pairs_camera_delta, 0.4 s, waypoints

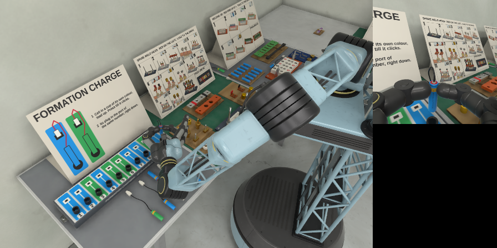R -98 12 1106, -20 -69 70, 98 -14 14, 6, tips 0 -17 158, 30 102 173, 0 12 160, -30 100 174. Base. Camera 915, 1 -71 -70

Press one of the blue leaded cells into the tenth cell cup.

position x=+3 y=-2 z=+5 rotation rx=+0.5 ry=+1.3 rz=+1.6 grip=-6 thumb thumb_x=+0 thumb_y=+2 thumb_z=-1 index index_x=+0 index_y=+0 index_z=+0 middle middle_x=+0 middle_y=-4 middle_z=-2 ring ring_x=+0 ring_y=+0 ring_z=+0
